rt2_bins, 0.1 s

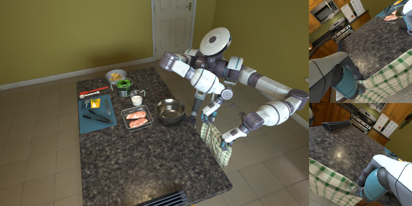R 588 125 110, 1 -1 -100, 69 -73 1, 0, tips 19 41 154, 30 61 154, 8 63 155. L 754 290 110, 1 0 -100, -68 73 -1, 0, tips 20 -42 153, 29 -60 154, 8 -62 154. Camera 1636 254 1156, -67 -36 -65, -45 89 -3

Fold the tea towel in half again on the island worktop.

0 134 122 120 129 130 128 255 128 128 128 128 128 128 128 128 128 133 122 119 128 129 128 255 128 128 128 128 128 128 128 128 128
